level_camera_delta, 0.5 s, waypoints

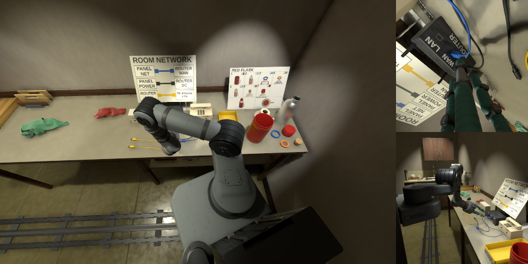R -192 809 584, -21 54 82, 14 84 -52, 34. Base. Camera 896, 0 84 55, 100 0 0

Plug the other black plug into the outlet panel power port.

R496505488501436501500 B500500500
